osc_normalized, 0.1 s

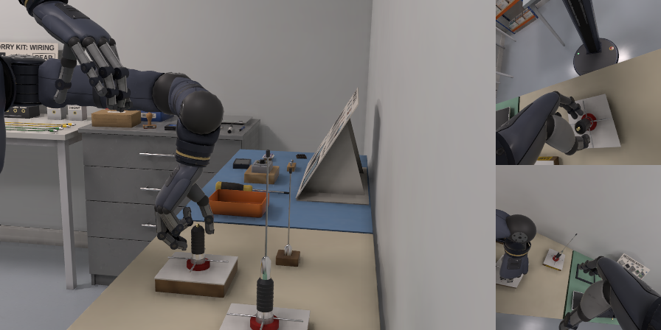R 509 -61 348, 0 0 -100, 100 0 0, 96, tips 15 -12 123, 21 106 124, 4 106 125, -13 107 122, -28 104 102. L 559 134 89, 33 27 -91, 72 55 43, 38, tips 15 -20 125, 23 -73 125, 6 -73 126, -10 -40 66, -21 -39 60. Camera 1082 -709 450, -43 87 -23, 89 45 1

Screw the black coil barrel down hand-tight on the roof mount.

[0.000, 0.000, 0.000, 0.000, 0.000, 0.000, -1.00, 0.000, 0.000, 0.000, 0.000, 0.000, 0.000, 0.000, 0.000, 0.000, 0.000, 0.000, 0.000, 0.000, 0.000, 0.000, 0.004, 0.001, -0.002, -0.001, -0.001, 0.323, 0.29, 0.000, -0.038, -0.006, 0.000, 0.022, -0.006, 0.000, 0.025, -0.006, 0.000, 0.000, -0.007, 0.000, 0.000, 0.000]
